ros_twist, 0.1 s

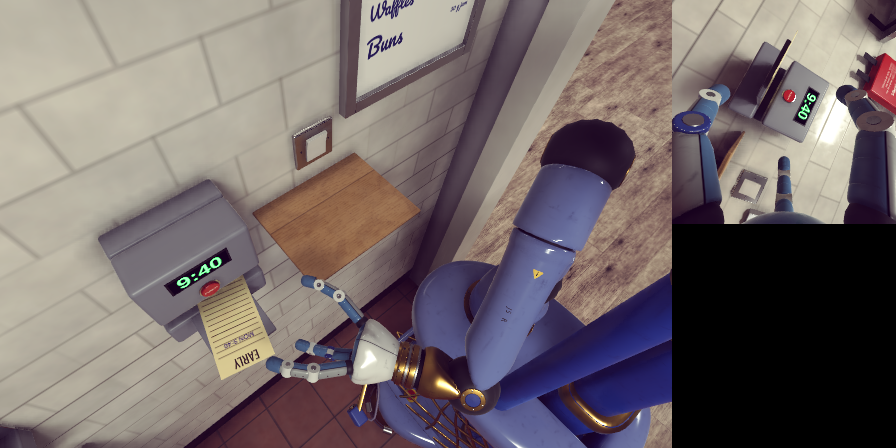R 219 430 37, 84 54 -5, 4 3 100, 130, tips 0 -74 148, 62 36 149, -63 36 148. Camera 37 509 600, 43 -36 -83, -63 -78 1

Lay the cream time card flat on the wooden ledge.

twist: {linear: {x: -0.014, y: 0.027, z: -0.015}, angular: {x: 0.00, y: -0.03, z: -0.26}}
gripper: {position: 0.132}
thumb: {thumb_x: 0.000, thumb_y: 0.029, thumb_z: 0.002}
index: {index_x: -0.030, index_y: -0.014, index_z: 0.002}
middle: {middle_x: 0.030, middle_y: -0.018, middle_z: 0.003}
